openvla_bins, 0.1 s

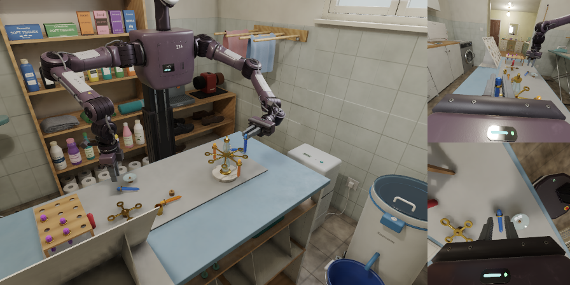R -387 132 1010, 0 87 50, -8 -49 87, 25. L 137 -33 1052, -71 41 -58, -70 -35 62, 14. Base. Camera 1521, 1 -87 -49

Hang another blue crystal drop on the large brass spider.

128 130 128 128 128 128 57 128 128 128 128 128 128 16 128 128 128
